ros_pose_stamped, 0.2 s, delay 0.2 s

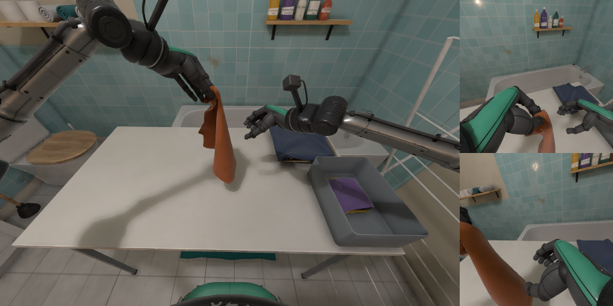R 512 -59 279, 7 74 -67, 100 -8 1, 47, tips 15 16 124, 21 78 125, 4 78 125, -12 78 122, -27 80 110. L 502 49 398, -1 -57 -82, -100 1 1, 0, tips 15 -40 125, 22 -53 127, 8 -52 125, -12 -47 122, -28 -49 109. Base. Head 0 41. Camera 110 0 573, 71 0 -70, 0 -100 0
right_pose: {position: {x: 0.5117, y: -0.0585, z: 0.2789}, orientation: {x: -0.672, y: -0.620, z: -0.301, w: 0.271}}
right_gripper: {position: 0.0470}
right_thumb: {thumb_x: 0.0148, thumb_y: 0.0158, thumb_z: 0.1245}
right_index: {index_x: 0.0207, index_y: 0.0776, index_z: 0.1253}
right_middle: {middle_x: 0.0042, middle_y: 0.0779, middle_z: 0.1251}
right_ring: {ring_x: -0.0123, ring_y: 0.0781, ring_z: 0.1217}
right_little: {little_x: -0.0272, little_y: 0.0799, little_z: 0.1096}
left_pose: {position: {x: 0.5015, y: 0.0495, z: 0.3982}, orientation: {x: 0.673, y: -0.677, z: 0.207, w: 0.216}}
left_gripper: {position: 0.0000}
left_thumb: {thumb_x: 0.0154, thumb_y: -0.0401, thumb_z: 0.1247}
left_index: {index_x: 0.0217, index_y: -0.0532, index_z: 0.1265}
left_middle: {middle_x: 0.0084, middle_y: -0.0516, middle_z: 0.1252}
left_ring: {ring_x: -0.0123, ring_y: -0.0474, ring_z: 0.1220}
left_little: {little_x: -0.0279, little_y: -0.0486, little_z: 0.1095}
base: {forward: 0.0000, left: 0.0000, turn_left: 0.000}
head: {pan: -0.001, tilt: 0.721}

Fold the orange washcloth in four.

right_pose: {position: {x: 0.5075, y: -0.0920, z: 0.2709}, orientation: {x: -0.672, y: -0.598, z: -0.334, w: 0.283}}
right_gripper: {position: 0.0361}
right_thumb: {thumb_x: 0.0151, thumb_y: 0.0255, thumb_z: 0.1233}
right_index: {index_x: 0.0207, index_y: 0.0725, index_z: 0.1253}
right_middle: {middle_x: 0.0042, middle_y: 0.0739, middle_z: 0.1251}
right_ring: {ring_x: -0.0123, ring_y: 0.0761, ring_z: 0.1217}
right_little: {little_x: -0.0273, little_y: 0.0774, little_z: 0.1096}
left_pose: {position: {x: 0.5015, y: 0.0495, z: 0.3983}, orientation: {x: 0.673, y: -0.677, z: 0.207, w: 0.216}}
left_thumb: {thumb_x: 0.0215, thumb_y: -0.0845, thumb_z: 0.0976}
left_index: {index_x: 0.0181, index_y: -0.0246, index_z: 0.1120}
left_middle: {middle_x: 0.0048, middle_y: -0.0387, middle_z: 0.1180}
left_ring: {ring_x: -0.0123, ring_y: -0.0473, ring_z: 0.1220}
left_little: {little_x: -0.0278, little_y: -0.0486, little_z: 0.1095}
base: {forward: 0.0000, left: 0.0001, turn_left: 0.000}
